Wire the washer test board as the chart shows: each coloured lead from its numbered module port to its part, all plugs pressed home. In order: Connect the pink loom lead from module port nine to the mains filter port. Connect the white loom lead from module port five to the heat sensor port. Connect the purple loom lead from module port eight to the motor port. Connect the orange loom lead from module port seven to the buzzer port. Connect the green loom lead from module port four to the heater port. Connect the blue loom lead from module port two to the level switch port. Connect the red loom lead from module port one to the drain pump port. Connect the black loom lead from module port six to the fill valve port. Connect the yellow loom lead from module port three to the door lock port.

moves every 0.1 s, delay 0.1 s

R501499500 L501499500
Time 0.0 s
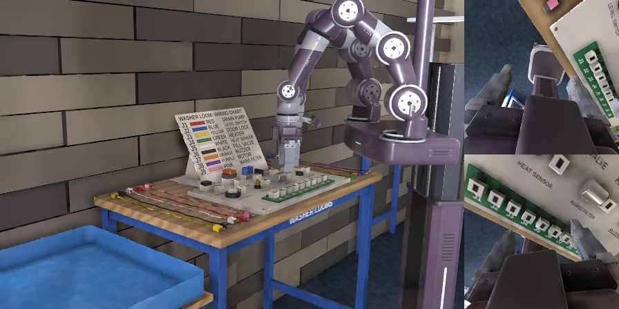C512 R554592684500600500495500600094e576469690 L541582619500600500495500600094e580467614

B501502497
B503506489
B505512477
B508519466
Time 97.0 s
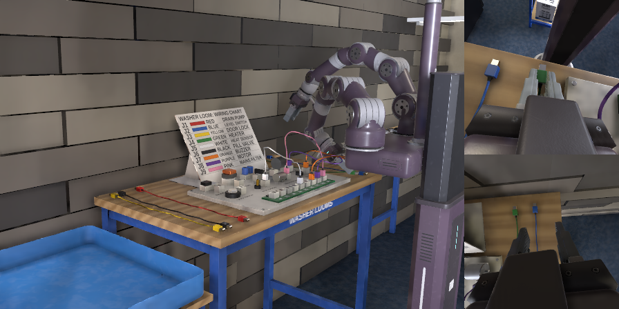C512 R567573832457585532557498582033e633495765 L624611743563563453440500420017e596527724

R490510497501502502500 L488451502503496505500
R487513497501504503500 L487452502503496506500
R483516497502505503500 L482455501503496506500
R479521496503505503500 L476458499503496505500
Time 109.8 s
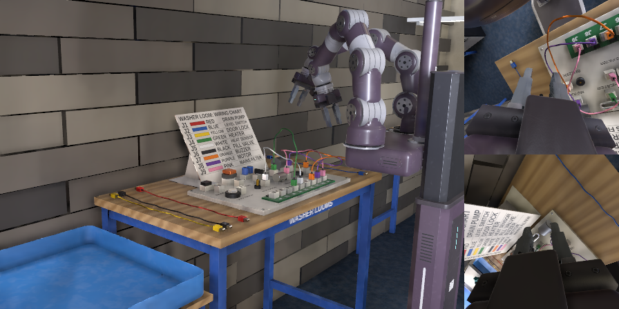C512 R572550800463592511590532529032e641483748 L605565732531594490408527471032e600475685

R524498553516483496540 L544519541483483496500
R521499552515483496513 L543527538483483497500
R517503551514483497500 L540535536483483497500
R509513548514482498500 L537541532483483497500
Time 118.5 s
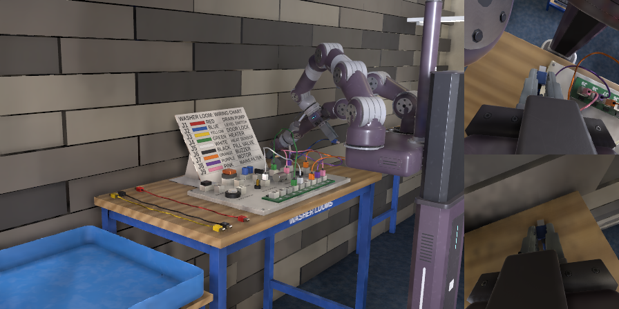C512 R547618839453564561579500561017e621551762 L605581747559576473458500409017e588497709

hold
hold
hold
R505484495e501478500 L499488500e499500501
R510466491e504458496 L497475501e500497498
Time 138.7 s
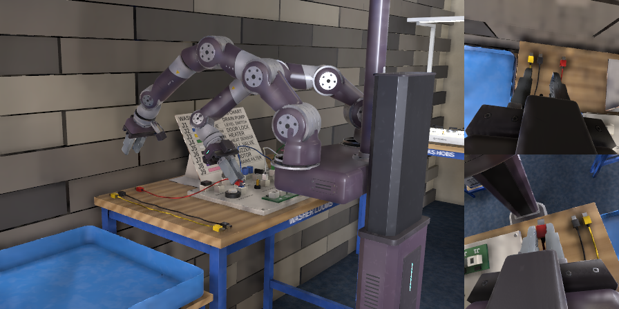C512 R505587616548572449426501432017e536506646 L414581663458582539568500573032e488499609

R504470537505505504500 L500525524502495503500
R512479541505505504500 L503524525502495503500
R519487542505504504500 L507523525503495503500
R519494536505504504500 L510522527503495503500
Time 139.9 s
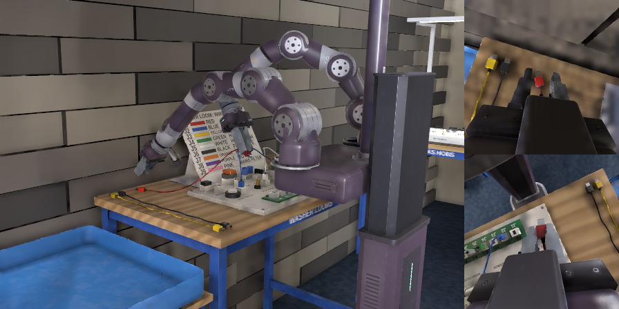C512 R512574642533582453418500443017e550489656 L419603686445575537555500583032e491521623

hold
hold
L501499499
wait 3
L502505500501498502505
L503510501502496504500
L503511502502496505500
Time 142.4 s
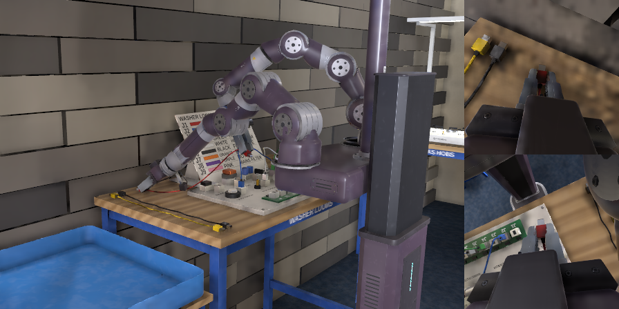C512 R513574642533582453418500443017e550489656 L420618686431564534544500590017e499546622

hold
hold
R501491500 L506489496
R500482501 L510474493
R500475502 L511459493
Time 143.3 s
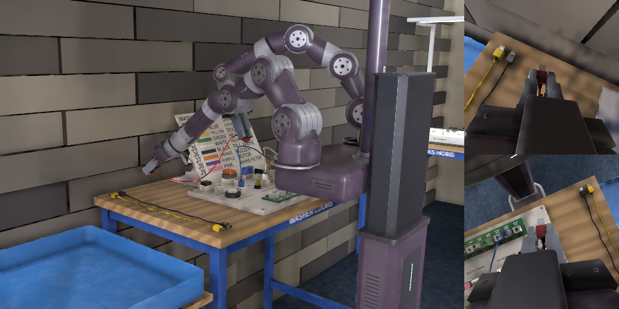C512 R511561646527583452422489438017e557483658 L427596681434568532540495592017e504518617

R499490525493488522500 L537463481503488481500
R499494525495489522500 L542470479503488481500
R499496526496489522500 L545475479504489480500
R499497527498488522500 L545478481504489480500
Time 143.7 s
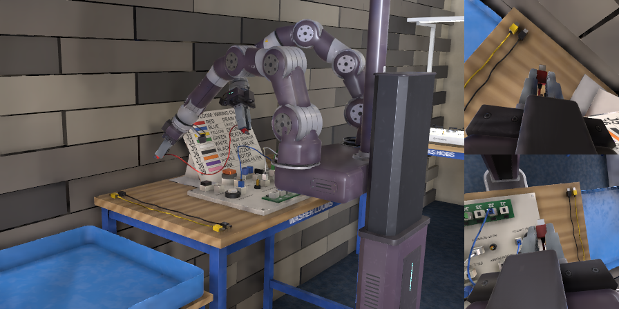C512 R510557657507584446443459429017e564479663 L442582672449582526520482596017e510495611

R498497529500488522500 L545478482504489481500
R498498530501489521500 L547477482504489481500
R499497529503489521500 L549477481503489480500
R499497528505488521500 L549478479503489480500
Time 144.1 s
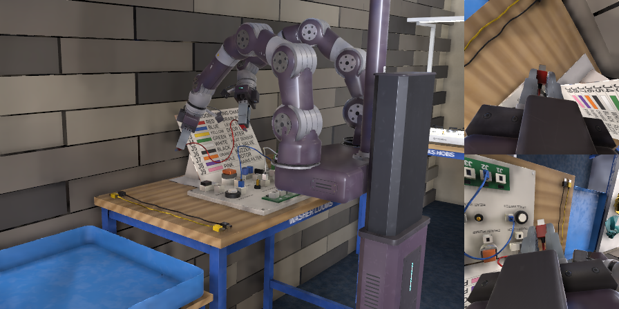C512 R510557670489583446472445421017e569479668 L462572664469592525497473596017e519483602

R499498528506488521500 L549478478504489481500
R499502529506488520500 L550478480504489480500
R499507528507488519500 L552480483504489480500
R499512525508487518500 L554484488504489480500
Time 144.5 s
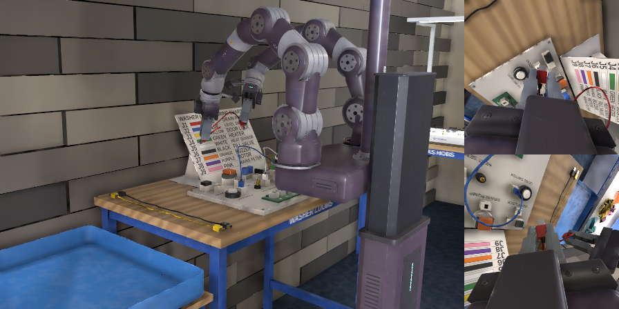C512 R509556682475582449501448415017e572479671 L480564655488596526476472593017e525476593

R500516522508486517500 L556487492504490480500
R500521518508486515500 L556488496504490481500
R500526514508485514500 L556490499504489481500
R500527509508484513500 L556495503505489481500
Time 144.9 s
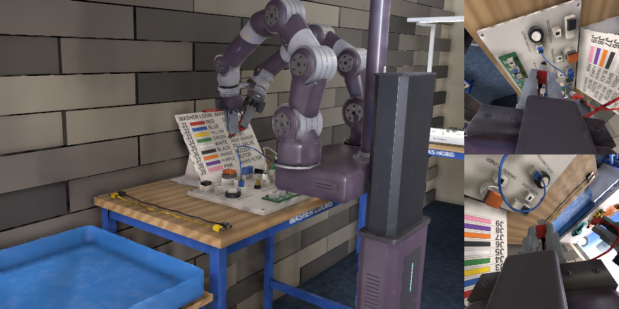C512 R509565693464580452534464413017e571485679 L506558651512594532451477584017e536471582

R500528506508483513500 L555501505505490480500
R500528502508483513500 L551511505505490480500
R499528500509483513500 L545522504505489480500
R499527499509482512500 L533534501505489481500
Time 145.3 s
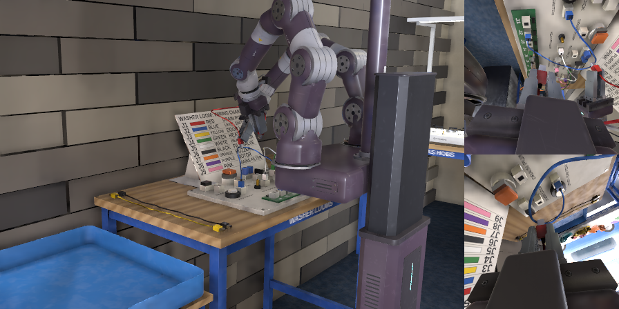C512 R509578695461578452561484423017e569492683 L528561653532586541434489574017e537470582

R499527498508483511500 L521542499504490483500
R499526498505490507500 L510547499503493489500
R500526498502497503500 L503550499
R501525499 L501549499
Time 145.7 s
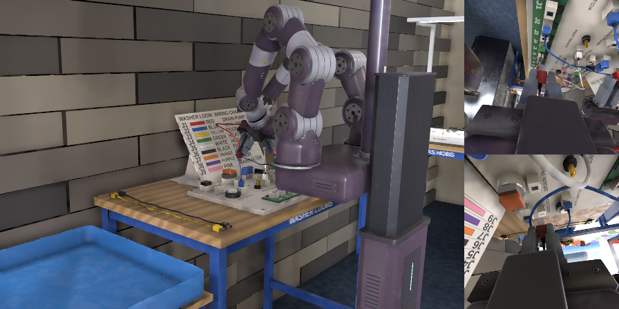C512 R508590695460578452576499436017e566499686 L536581653543576548424501565017e530481593

R502522500 L500544499
R501518500 L500535499
R501514500 L499526499
R501507499 L499513499
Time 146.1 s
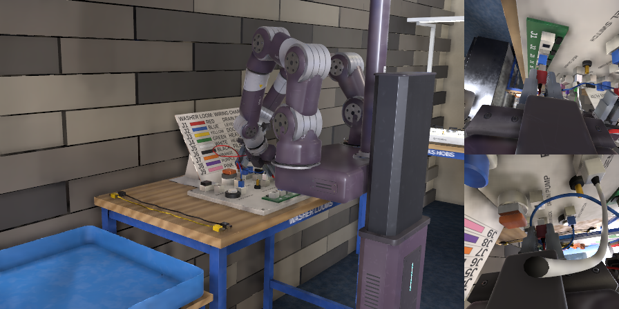C512 R508600695460578452576500436017e564505688 L536599654543576549424501565017e525493601

L500503499
hold
hold
hold
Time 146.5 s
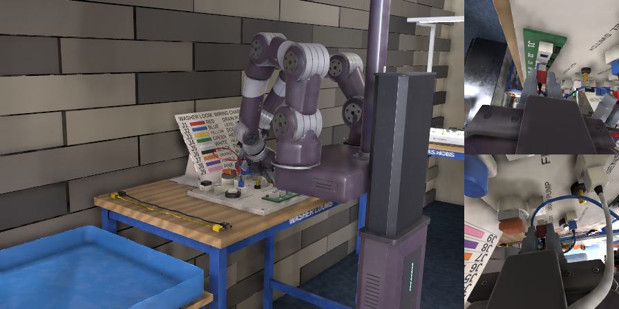C512 R508601695459578452576500435017e564505689 L536601653543576549424501565017e525493601

hold
R500499499 L500500500
R499499498 L499500500
hold
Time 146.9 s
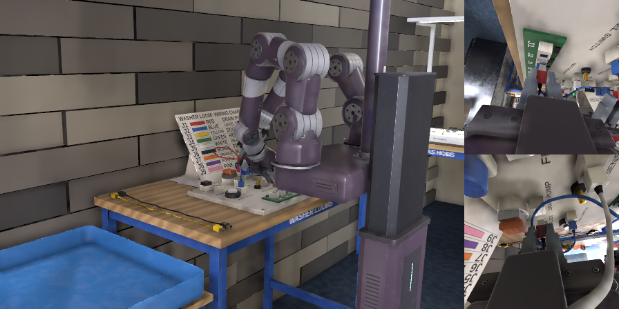C512 R508601695460578452576500435017e564505688 L536601654543576549424501565017e525494601

hold
Re503502497 L501499499e485489524
hold
R500502501 L500503499
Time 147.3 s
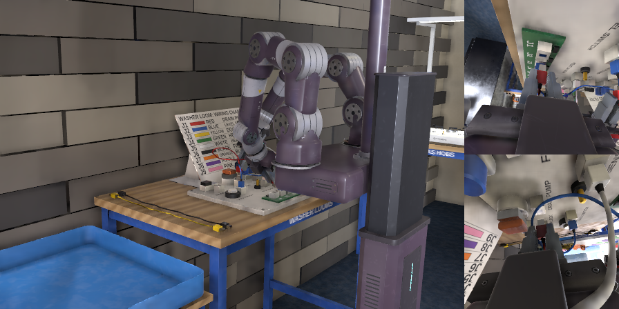C512 R508601695459578452576500435017e564505688 L536600654543576549424500565017e523491605

R502506500500501499500 L500506497
R502509499 L501509495501500501500
R501512499 L501513497
R501514499 L500514499
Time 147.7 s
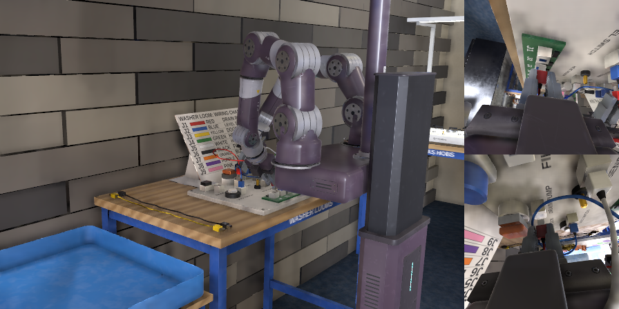C512 R508603695460578452576499435017e563507689 L536603653543576549424500565017e521493608

R501515500 L500514500
R501515499 L501513500
L501510500
R501506499 L501507499
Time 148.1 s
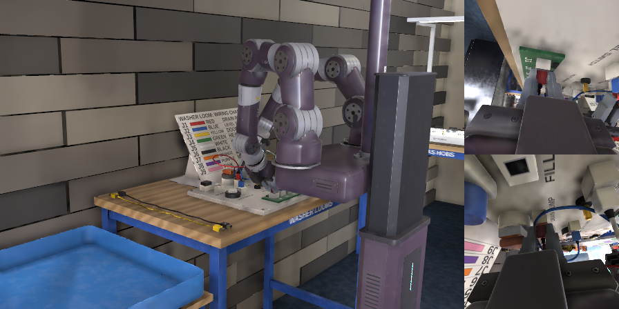C512 R508608696459578452576500435017e562511690 L535608653543575550424499565017e519498610

hold
hold
hold
hold
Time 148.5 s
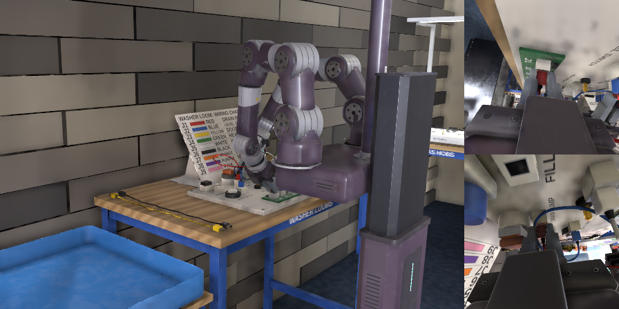C512 R508608696459578452576500435017e562511690 L536609653543575551424499565017e519498610

hold
R501504499 L500501499
R501502499501500499515 L500498499498500501514
R501501499501500499509 L500497499498500501509
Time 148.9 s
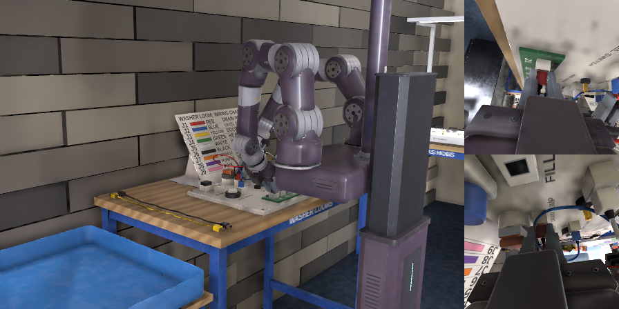C512 R508608696459578452576500435023e562511690 L536609653542575550424500565021e519498610

hold
hold
R502496499 L500497498
R506486504 L496486495
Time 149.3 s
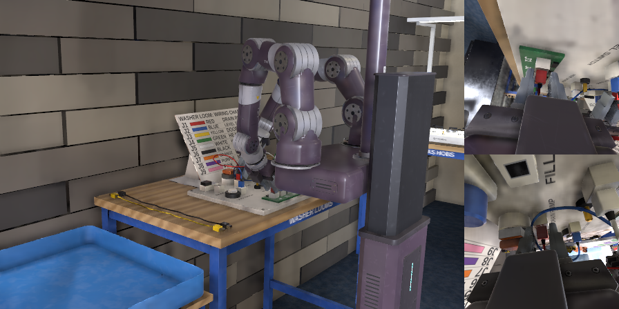C512 R508608696459578453576500435026e562511690 L535608653542576549424500565026e520497610

R509474508 L492472492
R508461506 L491458496
R506452502500499500506 L491448504500500500506
R503446501 L489441510
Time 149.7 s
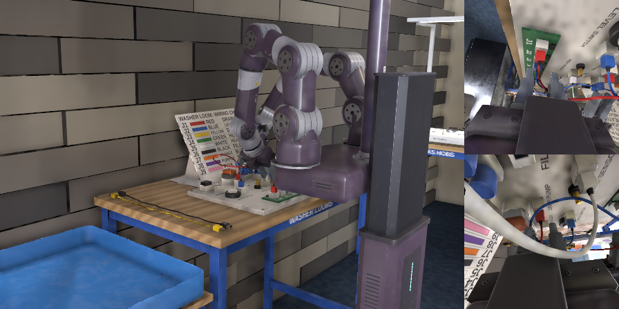C512 R511593698459578453576501435033e568500687 L531591652541576550424499565032e522483601

R501444501499501498500 L487438513500501500500
R500445498499507492500 L485439511499507505500
R500447492499513486500 L481441506499513512500
R500453478499516483500 L471446494500515517500
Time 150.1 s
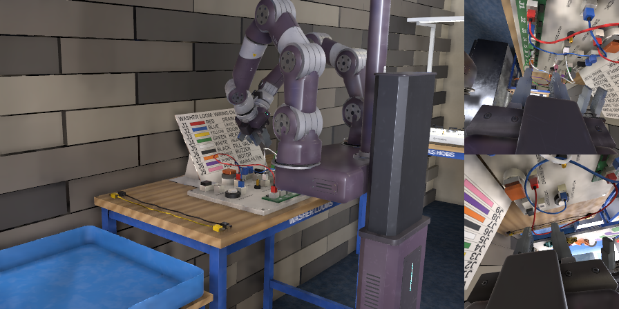C512 R512569698463582457568492427032e573486679 L524564657539580546431493572032e530469590

R500462463498517482500 L461453481500515519500
R502477450498517482500 L454469468499514521500
R504491443499516483500 L450484460499514522500
R505500441499516483500 L448492456498514522500
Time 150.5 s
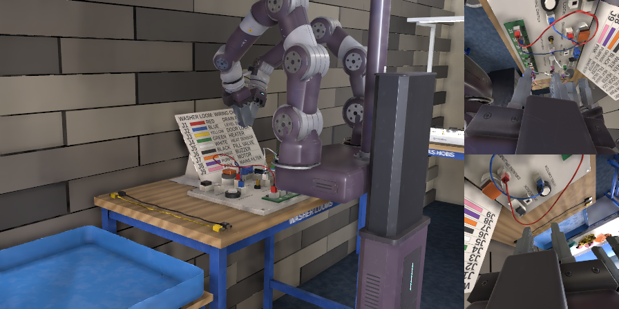C512 R512559682474589463546477414032e575477668 L508550647524588540450476583032e534465582

R504504441498517483500 L448496455497514521500
R504506442498517483500 L449498456495515519500
R504506442498517482500 L449499456494515518500
R503505443498517482500 L451501455494515517500
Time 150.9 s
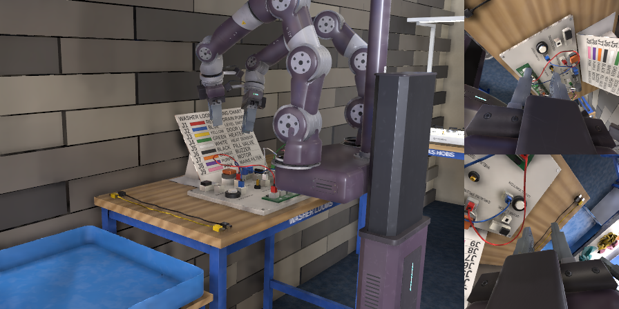C512 R513561656488593466515468407032e576474656 L485549629506594534478468592032e535464577

R503505443498517483500 L452501455494515516500
R500508444498517483500 L449498455494515515500
R496511445498517483500 L446496457495516514500
R491515446498517483500 L444500464495516513500
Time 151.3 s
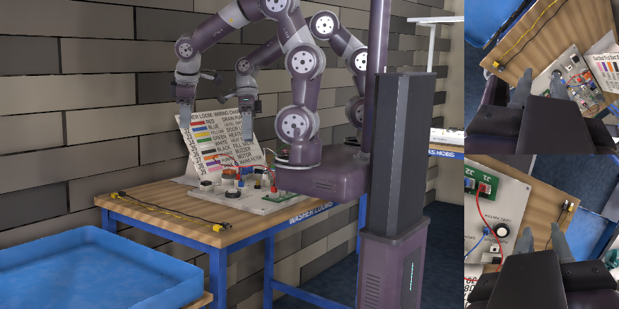C512 R512564632504594465482466408032e570474648 L462548610492595529507472596032e529465577

R485519447498517483500 L443506475496516512540
R481523450498517483500 L444512495497516511540
R478525453498517483500 L445516513498516511540
R476527456498517483500 L449518530498516513521
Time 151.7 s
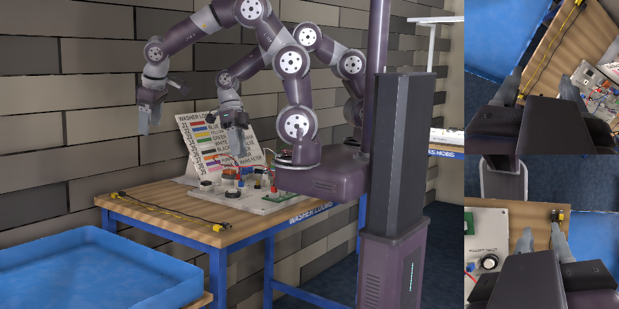C512 R503575608520589460448475418032e550488638 L434553605483594529538479590072e507472578

R475529459497518484500 L453520540499516516500
R476533462497518484500 L456521543500516517500
R480537467498518483500 L458522541500515517500
R488540476498518483500 L461520538499515517500
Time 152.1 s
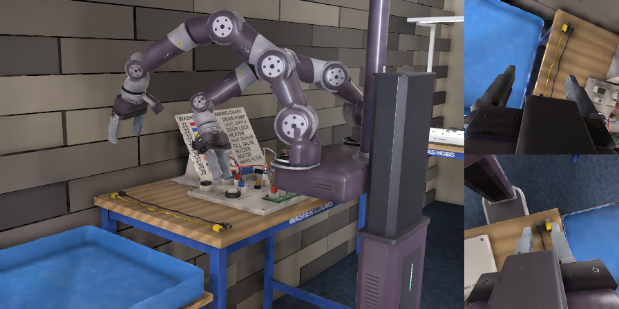C512 R493587593530583452427488433032e538504632 L417561621472590533559489580085e496480584

R494540487498516485500 L466516534500514516500
R499535495499510491500 L473512528500509511500
R501529499 L479509522
R502516500 L489504512
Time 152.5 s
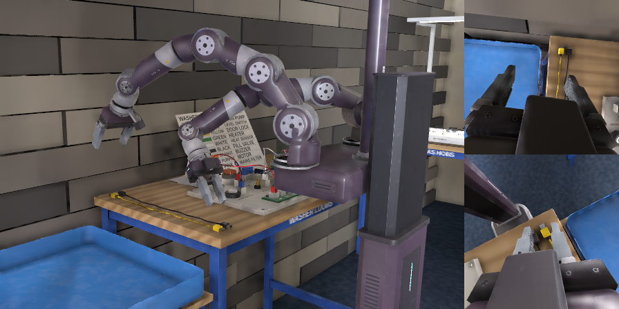C512 R490603588536576445415502448032e529524631 L403568634463585537572501569085e486491591

R501505500499501501500 L497501504
hold
R502499500
hold
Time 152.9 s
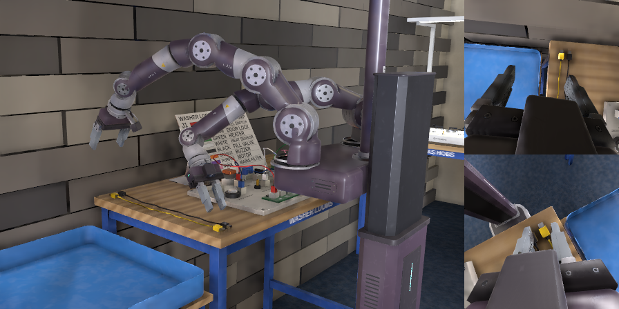C512 R490606588535575444414501448032e529527631 L401569636462585537572502569085e484495593

hold
R502499501 L502499501
L502498501
hold
hold
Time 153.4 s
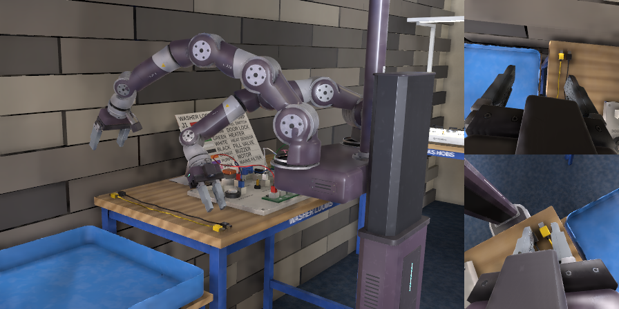C512 R490606589535575444414501448032e529527631 L401569637462584538572502569085e484495593

L502499500
hold
R503503499498500499500
R504510496493499496500
R504515494490498494500
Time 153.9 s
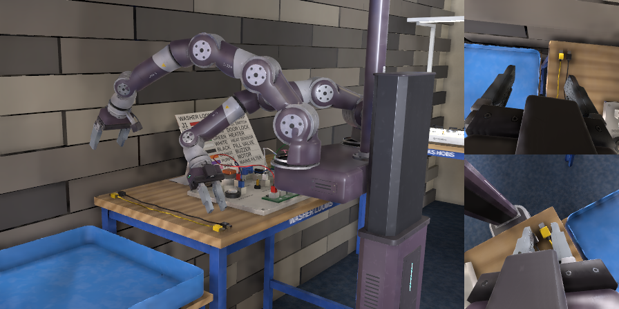C512 R491608588537572441415501448032e528531632 L401569637462584538572502569085e484495593

R504517495489498494500
R503516497491499496500
R503515499
R503512500499500499500
